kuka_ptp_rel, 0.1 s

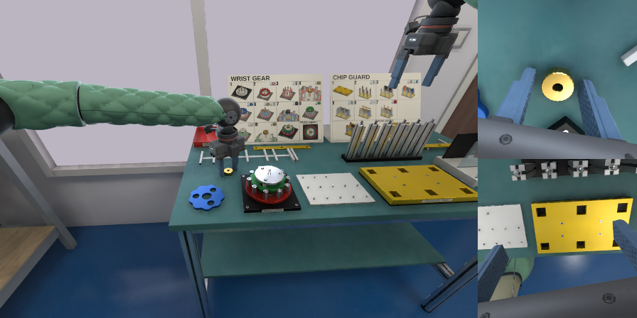R joints -3 115 16 98 117 -97 14, 613 -643 299, 0 0 -100, 0 -100 0, 110. L joints 104 17 -103 101 102 -79 105, 700 -117 15, -1 0 -100, 41 -91 -1, 46. Torso joints 445. Base. Camera 147 -26 424, 82 -19 -54, -23 -97 0

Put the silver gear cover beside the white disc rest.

L: PTP_REL {A1 0.39, A2 0.01, A3 0.43, A4 -0.10, A5 0.47, A6 -0.50, A7 -0.08}
